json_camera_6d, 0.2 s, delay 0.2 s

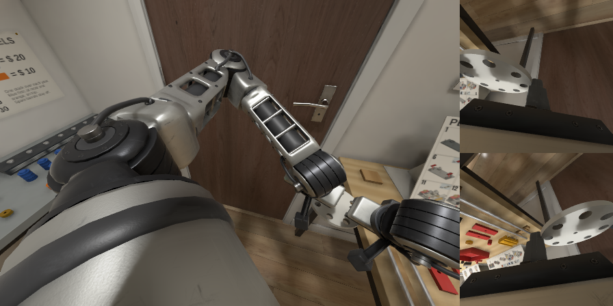R 327 166 366, 38 34 86, -73 -45 51, 0. L 222 104 435, 37 34 87, -75 -45 49, 0. Base. Head 58 42. Camera 1272, 0 -74 -67
{"right": {"position": [0.327, 0.166, 0.366], "rotation": [-0.562, 0.824, -0.079, -0.734, -0.452, 0.508], "gripper": 0.000}, "left": {"position": [0.222, 0.104, 0.435], "rotation": [-0.556, 0.827, -0.084, -0.745, -0.451, 0.491], "gripper": 0.000}, "base": [0.000, 0.000, 0.000], "head": [1.014, 0.732]}

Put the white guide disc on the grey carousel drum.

{"right": {"position": [0.325, 0.165, 0.367], "rotation": [-0.560, 0.825, -0.079, -0.738, -0.453, 0.500], "gripper": 0.000}, "left": {"position": [0.224, 0.105, 0.434], "rotation": [-0.556, 0.827, -0.084, -0.742, -0.448, 0.498], "gripper": 0.000}, "base": [-0.002, 0.000, -0.004], "head": [1.013, 0.732]}
